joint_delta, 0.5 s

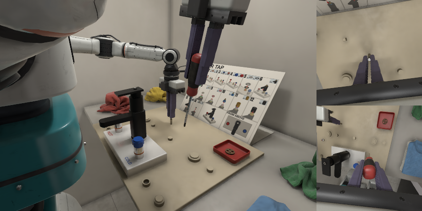R joints 115 42 -90 109 -62 88 -111, 395 -112 303, 0 21 -98, 0 -98 -21, 29. L joints 83 31 -92 80 85 -83 49, 532 169 62, 0 0 -100, 0 -100 0, 8. Torso joints 350. Base. Camera 117 -397 382, 49 79 -36, 85 -53 -2

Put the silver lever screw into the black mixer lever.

R498501499502498497500472 L516501496503513494501499 T502 B500500500
